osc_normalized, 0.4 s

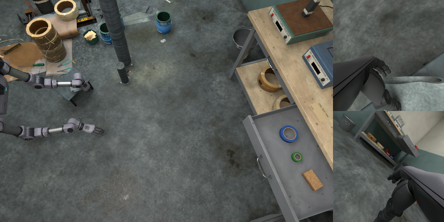R 589 -213 285, 34 -22 -91, 88 -26 39, 96, tips 15 -12 123, 26 105 124, 5 106 125, -16 106 122, -40 102 103. L 453 291 195, -38 43 -82, -55 60 58, 73, tips 15 2 124, 24 -87 126, 5 -86 125, -14 -87 122, -36 -84 109. Base. Camera 1080 -891 2186, 7 37 -93, 98 -18 0

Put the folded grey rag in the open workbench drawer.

[0.000, 0.000, 0.000, 0.000, 0.000, 0.000, -1.00, 0.000, 0.000, 0.000, 0.000, 0.000, 0.000, 0.000, 0.000, 0.000, 0.000, 0.000, 0.000, 0.000, 0.000, 0.000, -0.019, 0.024, 0.016, 0.008, 0.015, -0.002, -0.36, 0.000, 0.000, 0.000, -0.003, 0.030, 0.000, 0.000, 0.038, 0.000, 0.003, 0.036, 0.000, 0.007, 0.031, 0.001, 0.000, 0.000, 0.000]
